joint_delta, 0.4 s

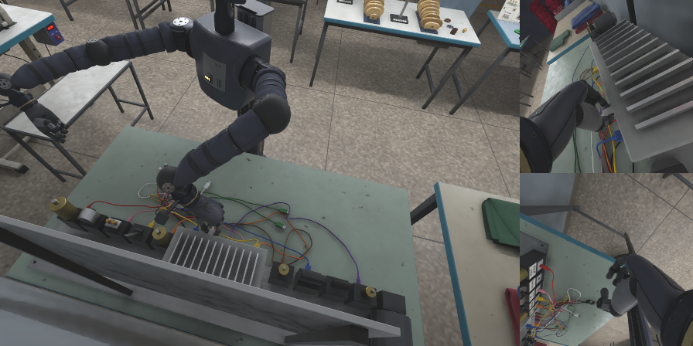R joints 86 29 -80 28 -67 99 -102, 657 -242 154, -24 91 -34, 9 -33 -94, 10, tips 18 29 107, 18 65 108, 6 43 74, -10 41 66, -22 40 59. L joints -59 142 35 90 -86 89 -20, 539 404 115, 15 7 -99, 47 -88 1, 4, tips 13 -35 125, 15 -61 126, 7 -45 63, -10 -43 56, -22 -42 51. Torso joints 652. Base. Camera 684 677 862, -46 -34 -82, -65 76 5

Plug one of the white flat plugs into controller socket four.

Rt500500499i500501500m500500500r500500500l500500500 L500500500500500500500496t502485495i503517494m500500500r500500500l500500500 B500500500
